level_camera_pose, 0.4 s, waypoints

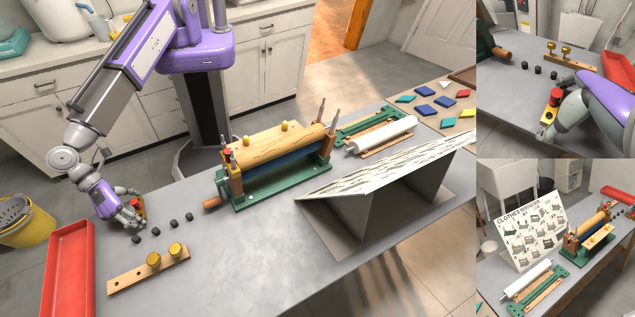R -342 568 304, 42 89 20, 42 0 -91, 93, tips 15 -10 122, 24 104 119, 6 105 123, -9 32 78, -18 32 70. Base. Camera 586, -6 76 65, 100 7 0
R415642326542589520542500409093t500500500i500500500m500500500r500500500l500500500 B500500500

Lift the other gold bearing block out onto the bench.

R418614326r500500499l500500501
